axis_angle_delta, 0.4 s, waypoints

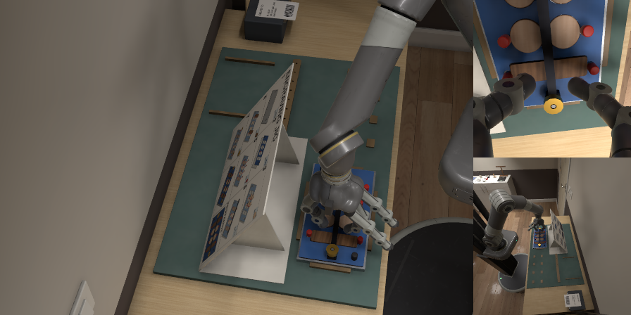R 322 337 87, -6 -1 -100, -99 -14 6, 34, tips 0 -30 175, 30 120 161, 0 27 178, -30 120 161. Base. Camera 36 1221 1487, 32 -53 -78, -88 -47 -4

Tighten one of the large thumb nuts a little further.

position: 4.5 -15.8 -0.3; rotation: -0.01 0.02 1.00 24.9; gripper: 3.4; thumb: 0.0 -0.1 0.0; index: 0.0 0.5 -0.3; middle: 0.0 0.1 0.0; ring: 0.0 0.4 -0.4
base: 0.0 0.0 0.0
